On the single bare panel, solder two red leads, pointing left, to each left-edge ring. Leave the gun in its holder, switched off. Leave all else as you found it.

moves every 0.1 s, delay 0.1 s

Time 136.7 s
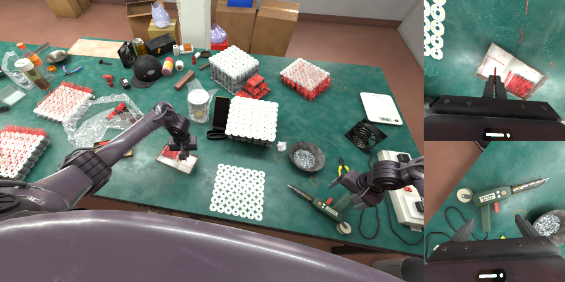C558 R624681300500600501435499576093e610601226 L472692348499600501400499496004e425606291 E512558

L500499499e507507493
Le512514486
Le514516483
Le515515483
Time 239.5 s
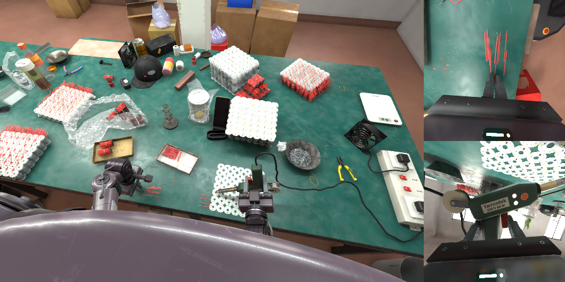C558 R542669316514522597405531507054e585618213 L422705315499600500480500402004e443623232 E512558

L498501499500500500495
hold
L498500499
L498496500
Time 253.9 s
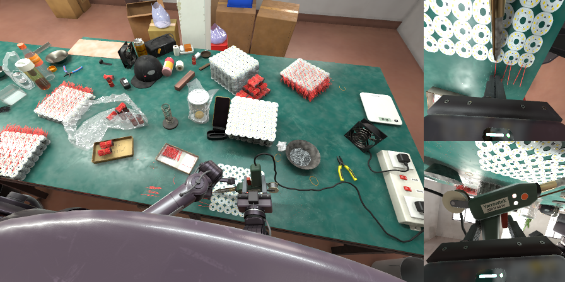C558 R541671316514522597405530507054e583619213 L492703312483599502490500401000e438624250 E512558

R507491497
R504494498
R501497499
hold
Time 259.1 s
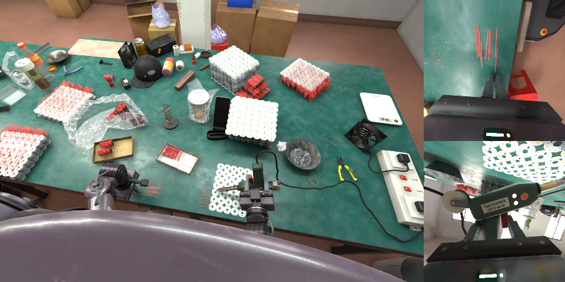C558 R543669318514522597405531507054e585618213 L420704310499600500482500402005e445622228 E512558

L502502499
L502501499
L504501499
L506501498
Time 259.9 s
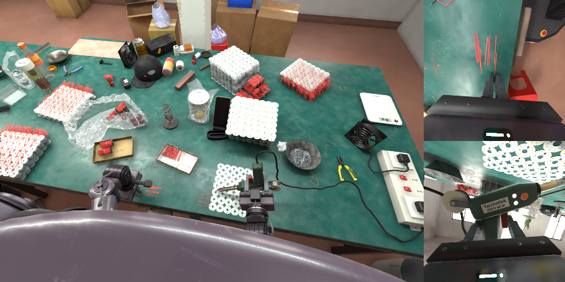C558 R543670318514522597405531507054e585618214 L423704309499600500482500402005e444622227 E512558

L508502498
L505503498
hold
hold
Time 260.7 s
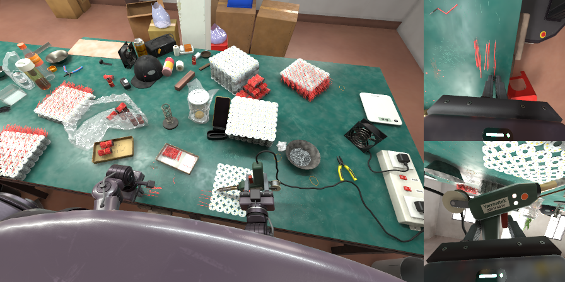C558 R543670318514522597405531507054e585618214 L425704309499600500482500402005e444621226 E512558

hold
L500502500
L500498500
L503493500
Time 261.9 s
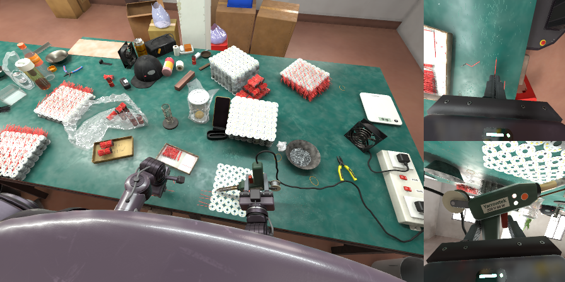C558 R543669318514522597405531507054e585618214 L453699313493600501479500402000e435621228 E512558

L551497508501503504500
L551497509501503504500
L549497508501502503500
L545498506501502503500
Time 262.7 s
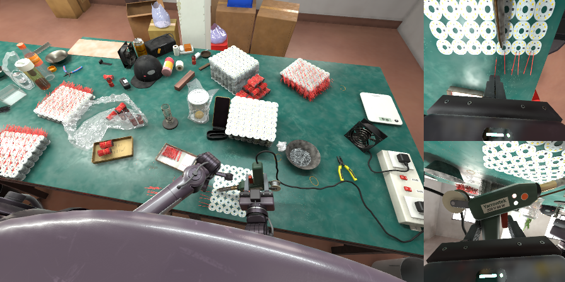C558 R542669318514522597405531507054e585618213 L491699318483599504473499404000e437624252 E512558

L500505494
L501503496
L501501498
hold
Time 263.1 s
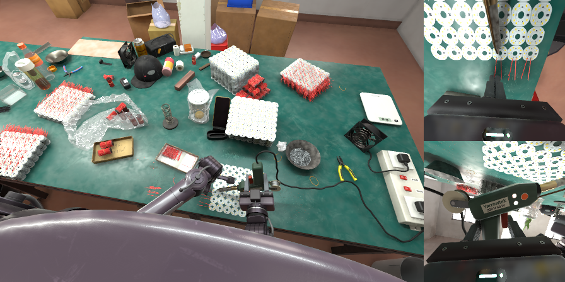C558 R542669318514522597405531507054e585618213 L492702316484599504473500404000e438624252 E512558

hold
L499500499
R497499500 L499501498501501500500
R494500501 L498503497
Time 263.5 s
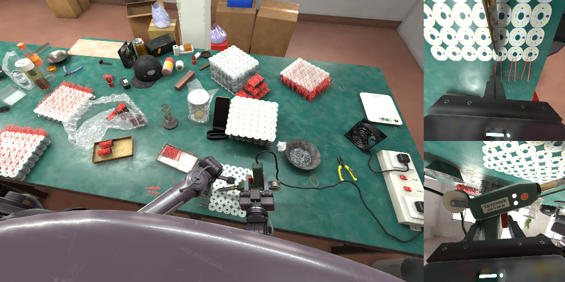C558 R542670318514522597405531507054e585618213 L492702316484599504473500404000e437624252 E512558

R495501500 L498503497
R497502499 L499503498
R498502499
R499502500 L501500499
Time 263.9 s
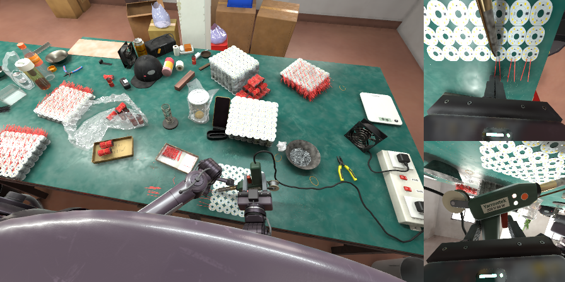C558 R541670318514522597405532507054e584619214 L491703315484599505473500404000e437624251 E512558

hold
hold
hold
hold
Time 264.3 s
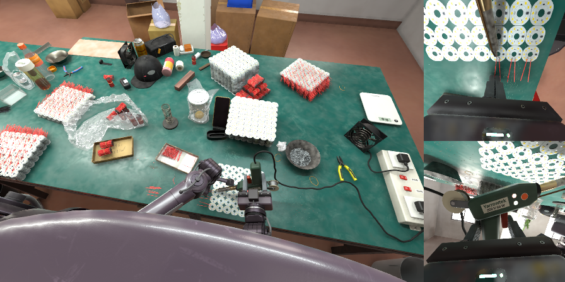C558 R541671318514522597405531507054e584619214 L491703315483598505473500404000e437624252 E512558

hold
hold
hold
hold
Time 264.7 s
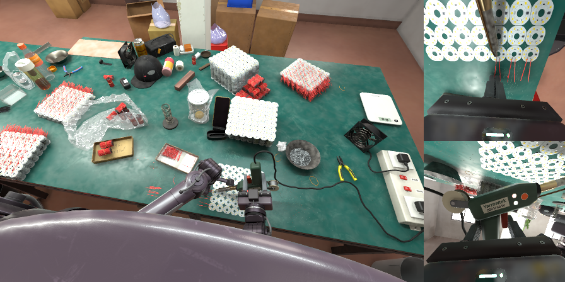C558 R541671318514522597405531506054e584619214 L491703315483598505473500404000e437624252 E512558

hold
R499498499
R499495499
R499495499
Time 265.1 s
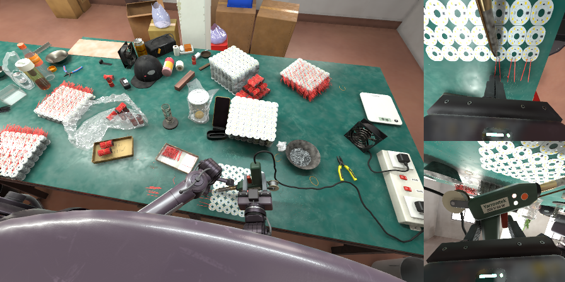C558 R541671318514522597405531507054e584619214 L491703315483598505473500404000e437624252 E512558

R498496499
R498497499
R497499499
hold
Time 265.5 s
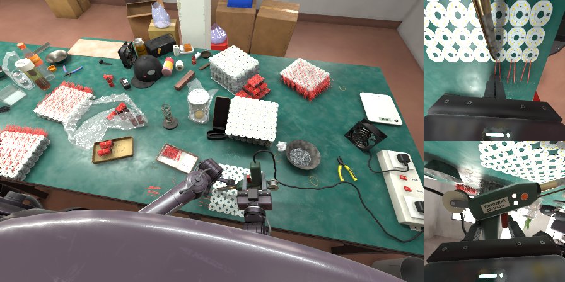C558 R541669318514522597405531507054e583619214 L492703315484599505472500404000e437624251 E512558

R499501499
R499502499
R499503499
hold
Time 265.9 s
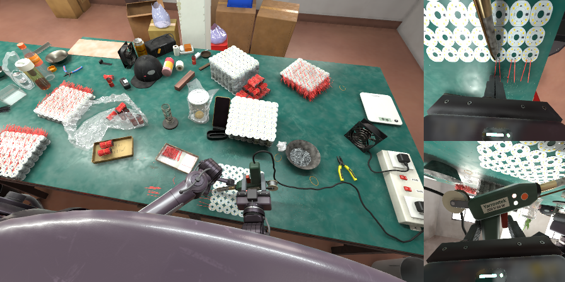C558 R540670318514522597405531507054e583619214 L492703315484599505472500404000e437624251 E512558

hold
hold
hold
hold
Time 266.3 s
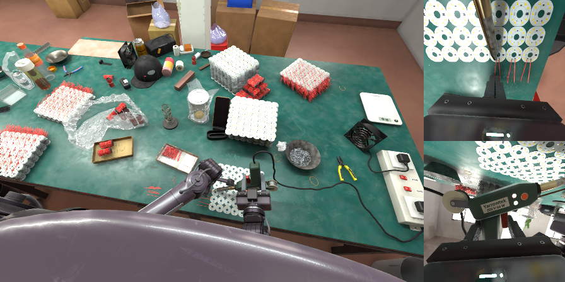C558 R540671318514522597405530507054e583619214 L492704315483598505472500404000e437624252 E512558

hold
hold
hold
hold
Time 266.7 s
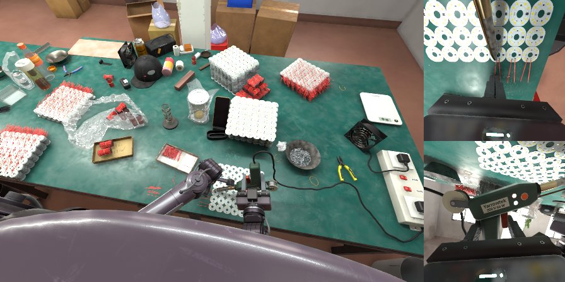C558 R540671318514522597405530507054e582619214 L492704315483598505472500404000e437624252 E512558

hold
hold
hold
R501497499
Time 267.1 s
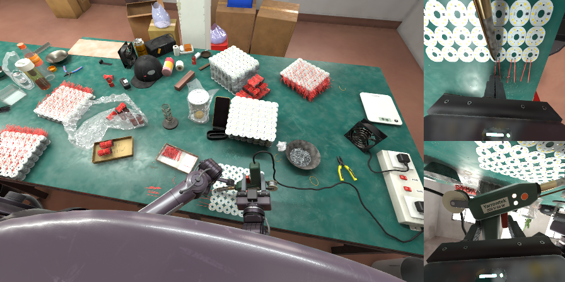C558 R540671318514522597405530507054e582619214 L492704315483598505472500404000e437624252 E512558

R503495498
R506493497 L499500500
R507492497
R505494499
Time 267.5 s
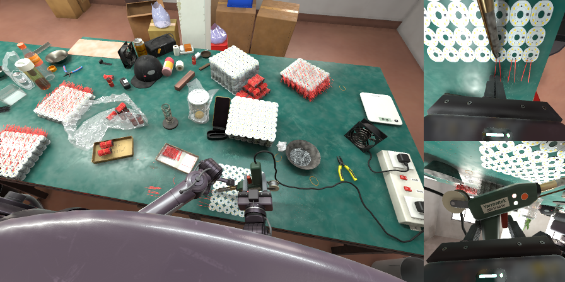C558 R541670318514522597405531507054e584618213 L492703315484599505472500404000e437624251 E512558

hold
hold
R499498499
hold
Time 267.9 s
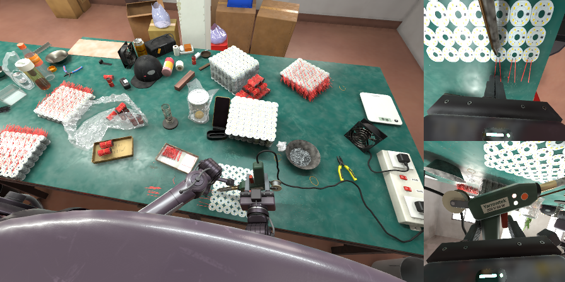C558 R543668318514522597405531507054e585618213 L492704315484599505472500404000e437624251 E512558

hold
hold
hold
L499500499
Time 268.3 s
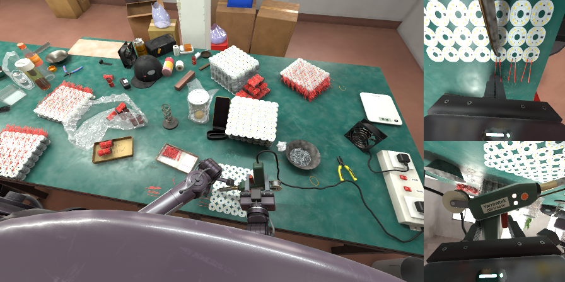C558 R543668317514522597405531507054e586618213 L492704315484599505472500404000e437624251 E512558

hold
hold
L498497499
L498495499
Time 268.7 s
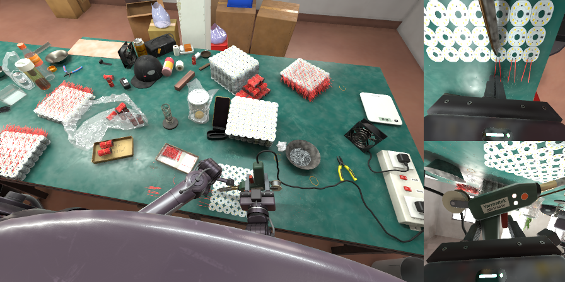C558 R543668317514522597405531507054e586618213 L492704315484599505472500404000e437624251 E512558

L497496501
L496497501
hold
hold
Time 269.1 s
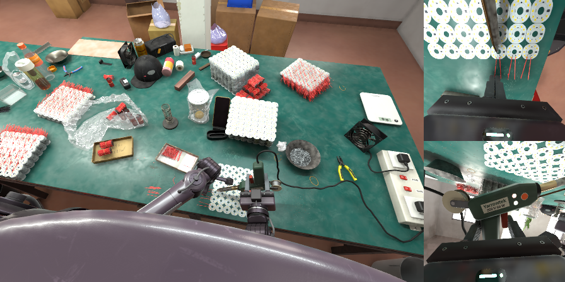C558 R543668317514522597405531507054e586618213 L490702316484599505472500404000e436624251 E512558

hold
R511503500495504504500e506498501 L500496500
R523506500490508508500e511495499 L499493500
R526507499489509509500e512494497
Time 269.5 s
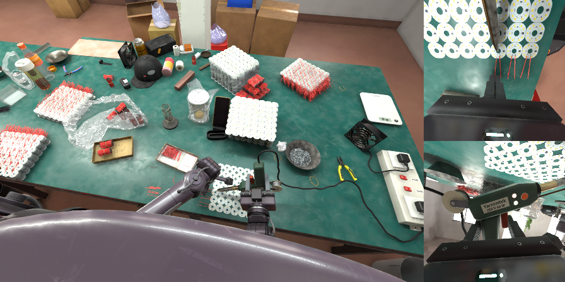C558 R545669318516525595405528509054e587617213 L490701316484599505472500404000e436624251 E512558

R525508497488509509500e511494497
R524507497488509509500 L500499499
R523507497489509508500 L500499499
R520508496489509508500
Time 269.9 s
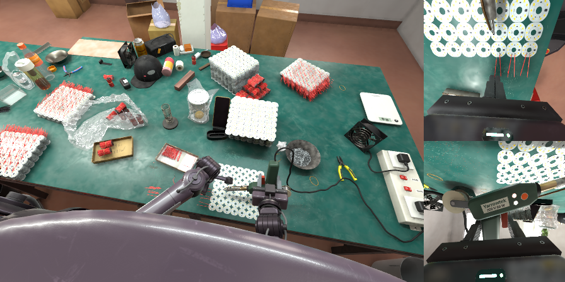C558 R556673317524545586403517518054e592614211 L490700316484599505472500404000e436624251 E512558

R519509495488509509500
R520510493488509509500
R521510492489509509500
R520511492489509509500
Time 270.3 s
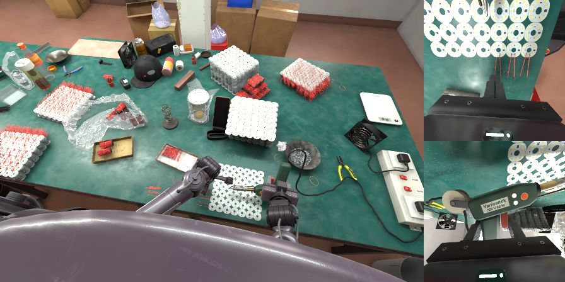C558 R566678315528563572405508530054e596612209 L490700316484599505472500404000e436624251 E512558

R519511491488509509500
R517511490488509509500
R516512489489509509500
R516512488489509509500
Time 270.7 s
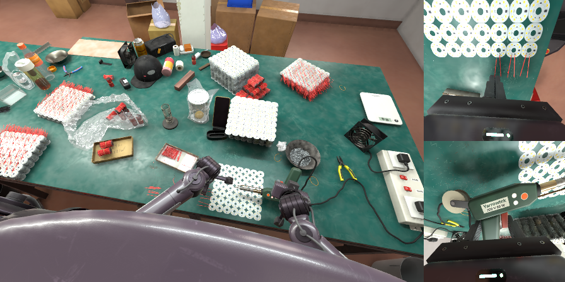C558 R576685311526581553410500544054e596610205 L490700316484599505472500404000e436624251 E512558

R515511487488509509500
R513512486488509509500
R512513485488509509500
R512513485488510509500
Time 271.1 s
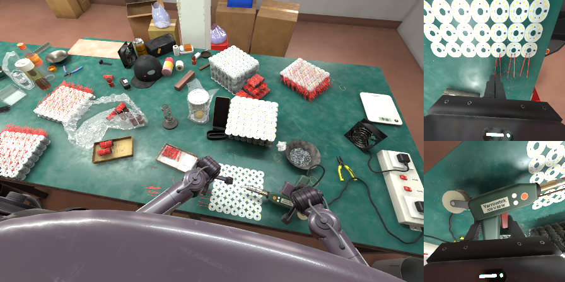C558 R582690307521591537417497555054e588614201 L490700316484599505472500404000e436624251 E512558

R512512485488510509500e465515510
R510512484488509509500
R508512484488509509500
R506511484488509509500
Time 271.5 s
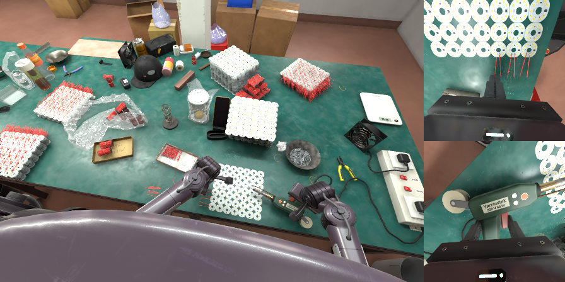C558 R588697300512598517426497567054e573620204 L490700316484599505472500404000e436624251 E512558

R505509486489509509500
R501509491493505505500
R498509497
R500507499500501500500
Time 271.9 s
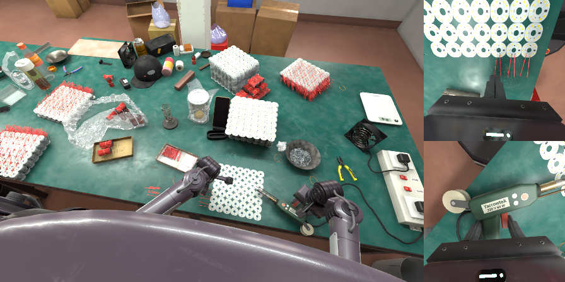C558 R590702294501600501434500575054e562623212 L490700316484599505472500404000e436624250 E512558

R500505500501500500514
R500503499501500500513
hold
R500503499500500501500
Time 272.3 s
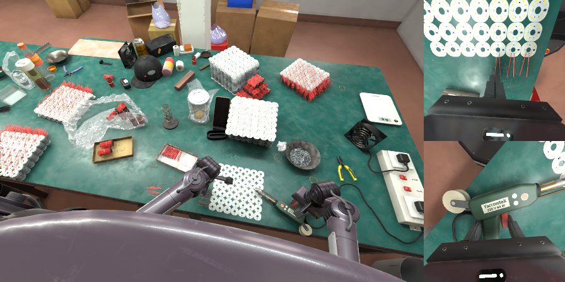C558 R591704294502600501435501576054e564623213 L490700316484599505472500404000e436624251 E512558

hold
hold
R503503496
hold
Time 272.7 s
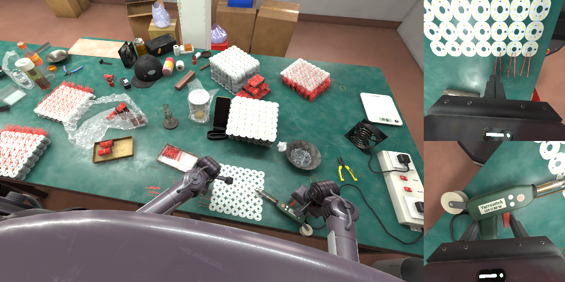C558 R590704295501600501435500576066e564623213 L491700316484599505472500404000e437624250 E512558

hold
hold
R503503496500500500468
hold
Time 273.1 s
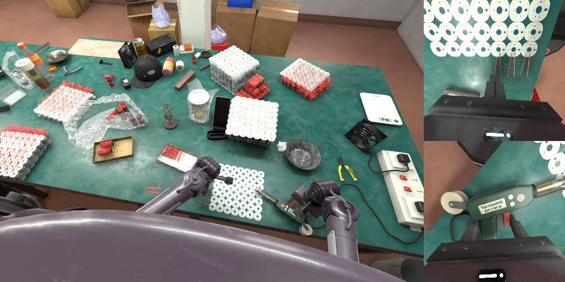C558 R590704295501600501435500576065e564623213 L491700316484599505472500404000e437624251 E512558

hold
hold
R500503499
hold
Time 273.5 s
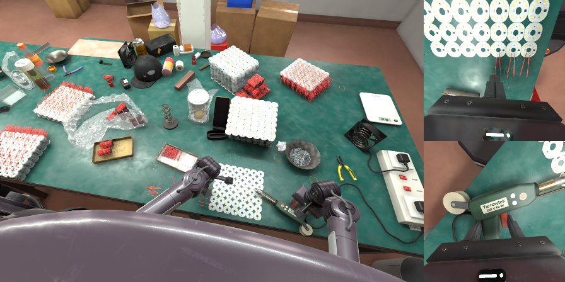C558 R590704295501600500435500576054e564623214 L490700316484599505472500404000e436624251 E512558

hold
hold
hold
hold
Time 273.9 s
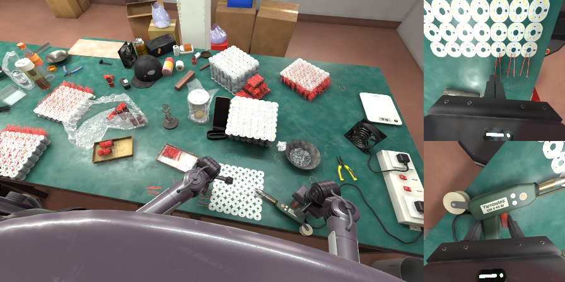C558 R590704294501600500435501576054e564623214 L490700316484599505472500404000e436624251 E512558

R500503499501500500514
R500503499501500500513
hold
hold
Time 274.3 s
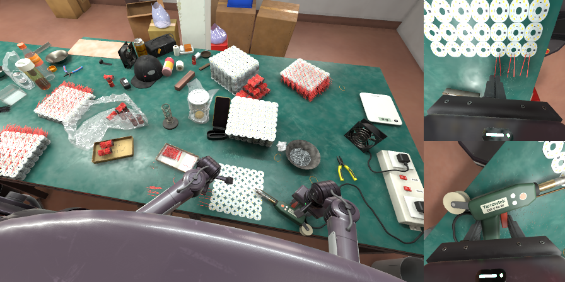C558 R590704294501600500435500576054e564623213 L490700316484599505472500404000e436624251 E512558

hold
R502503496500500500500
R503503496
hold
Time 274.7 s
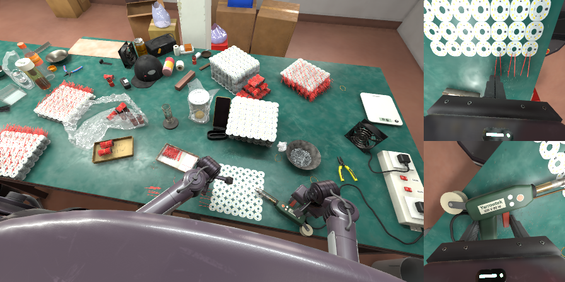C558 R590704295501600501435500576066e564623213 L491700316484599505472500404000e437624250 E512558

hold
hold
R503503496500500500468
hold
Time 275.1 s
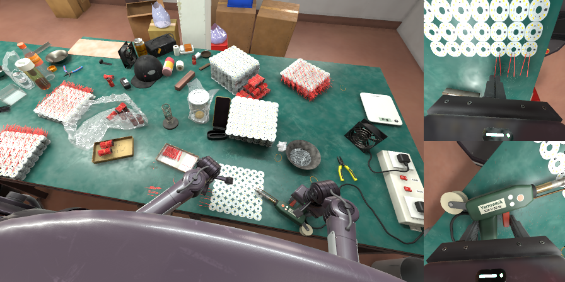C558 R590704295501600501435500576065e564623213 L491700316484599505472500404000e437624251 E512558

hold
hold
hold
R499503500
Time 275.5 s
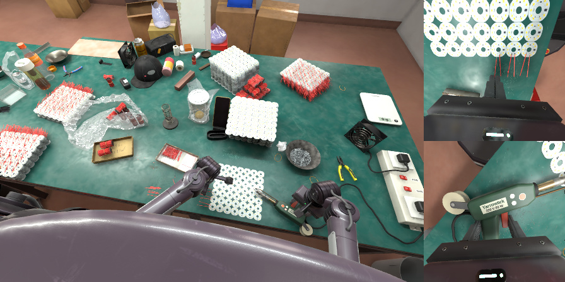C558 R591704294501600500435500576051e564623213 L490700316484599505472500404000e436624251 E512558

hold
hold
hold
hold
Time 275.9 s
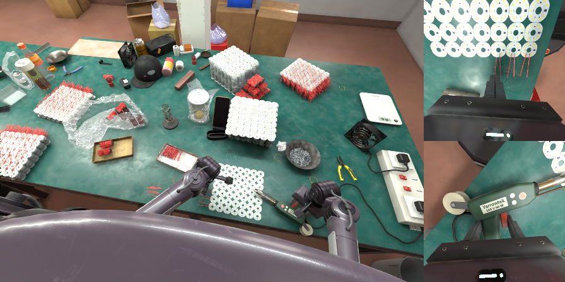C558 R590704294501600500435500576054e564623213 L490700316484599505472500404000e436624251 E512558

hold
hold
hold
R500503499501500500514
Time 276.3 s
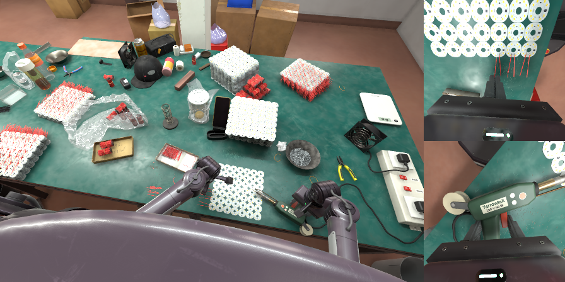C558 R590704294501600500435500576054e564623214 L490700316484599505472500404000e436624251 E512558

R500503499501500500513
hold
hold
R501503498500500500500
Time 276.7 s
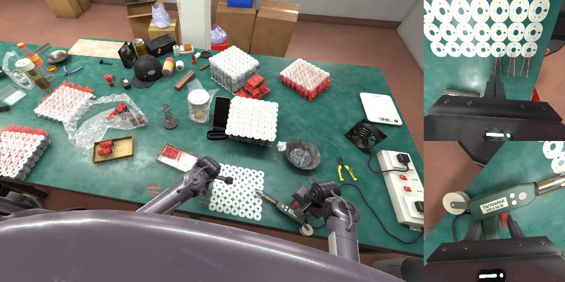C558 R590704295501600501435500576060e564623213 L490700316484599505472500404000e436624251 E512558

hold
hold
hold
hold
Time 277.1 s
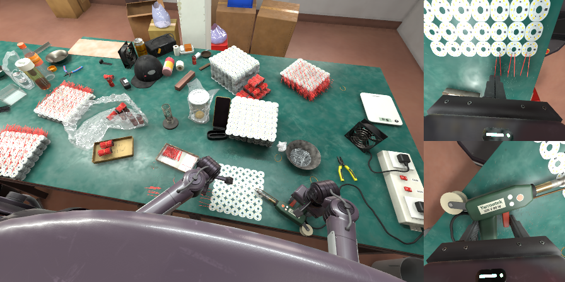C558 R590704295501600501435500576065e564623213 L490700316484599505472500404000e436624251 E512558

hold
R503503496500500500460
R503503496500500500460
R503503496500500500460
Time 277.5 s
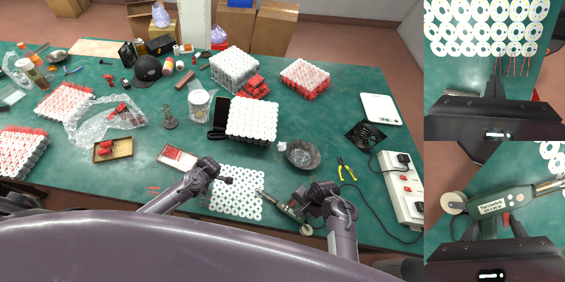C558 R590704295501600501435500576065e564623213 L490700316484599505472500404000e436624251 E512558

hold
hold
R501503498500499501490
R499503499500499501490
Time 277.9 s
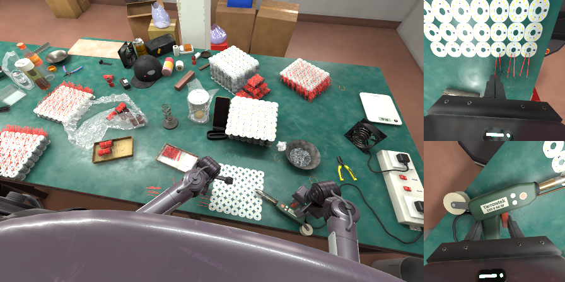C558 R590704295501600500435500576053e564624214 L490700316484599505472500404000e436624251 E512558

R500503499501500500490
R500503499501500500490
hold
hold
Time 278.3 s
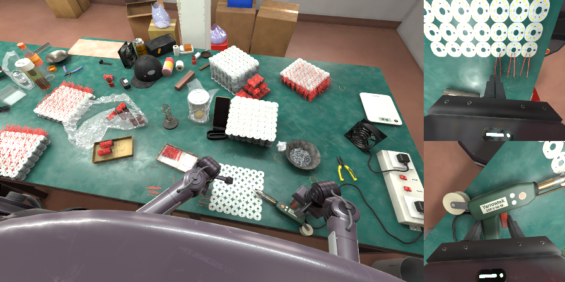C558 R590704294501600500435500576054e564623213 L490700316484599505472500404000e436624251 E512558

hold
hold
hold
R500500500
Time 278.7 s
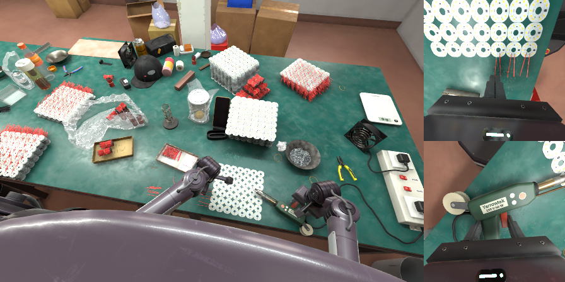C558 R590704294501600500435501576054e564624214 L490700316484599505472500404000e436624251 E512558

R499497500
R499491499
R499485499501499500500
R496484505505496496500
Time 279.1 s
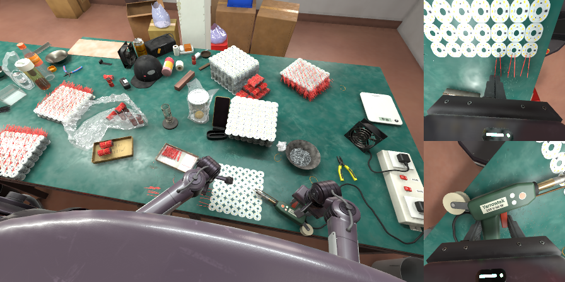C558 R590703294501600501435500576054e562623212 L490700316484599505472500404000e436624250 E512558

R494485512510493492500
R492486514512491491500
R490487514512490491500
R489487513512490491500
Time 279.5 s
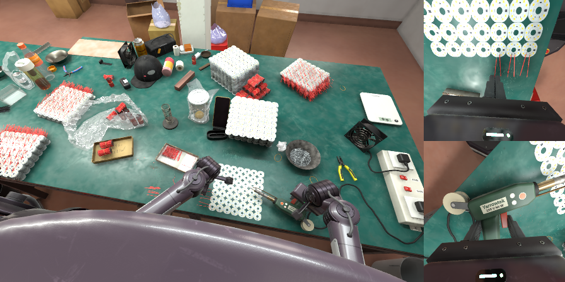C558 R588696299510599514428498569054e570621205 L490700316484599505472500404000e436624251 E512558

R489486513512491491500
R488486513512491491500
R487485513512490491500
R487485512511490491500e536483512
